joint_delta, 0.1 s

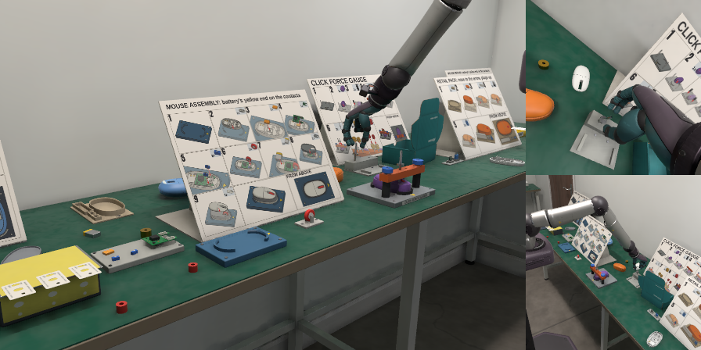R joints 22 76 13 68 18 1 -41, 706 -118 886, 0 0 -100, 100 -1 0, 30, tips 15 24 124, 24 70 125, 6 69 125, -10 41 66, -21 39 60. Torso joints 871. Base. Camera -227 1056 1187, 73 -63 -27, -65 -76 1

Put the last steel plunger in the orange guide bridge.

R501504503497498500498501t500500500i500500500m500501500r500500500l500500500 B500500500
